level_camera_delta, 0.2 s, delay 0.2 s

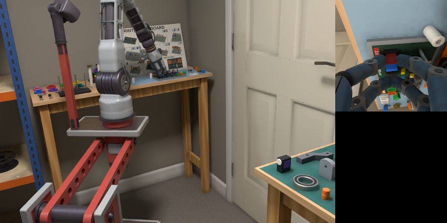R -60 381 1869, 31 92 24, -43 -9 90, 12, tips 19 -14 146, 18 15 145, -18 5 145, -18 -5 145. Base. Camera 1272, -2 32 95, 100 6 0

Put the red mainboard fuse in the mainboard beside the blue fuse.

R500514501500500500488t500525487i500467481m500469479r500531479 B500500500
